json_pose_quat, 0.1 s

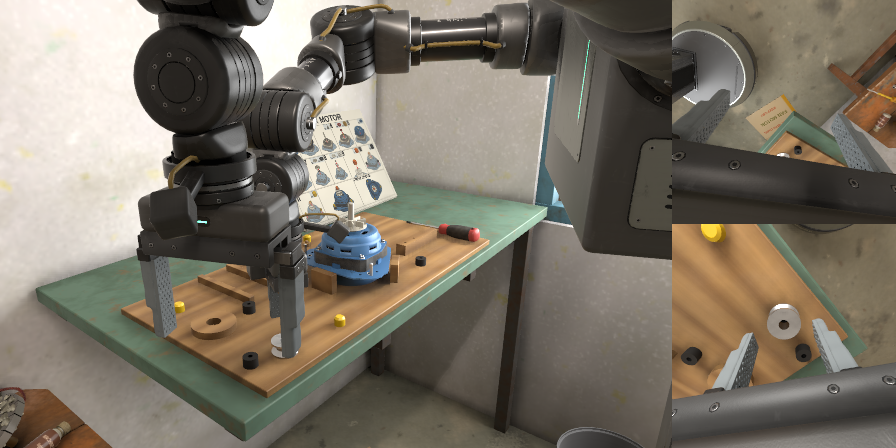R 479 13 65, 0 0 -100, -61 79 0, 60. L 420 271 205, 0 0 -100, 100 1 0, 110. Base. Camera 217 611 430, 27 -91 -32, -96 -29 -1
{"right": {"position": [0.479, 0.013, 0.065], "rotation": [0.000, 0.322, -0.947, 0.001], "gripper": 0.060}, "left": {"position": [0.420, 0.271, 0.205], "rotation": [0.001, 0.705, 0.709, -0.001], "gripper": 0.110}, "base": [0.000, 0.000, 0.000]}

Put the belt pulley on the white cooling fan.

{"right": {"position": [0.479, 0.014, 0.051]}}
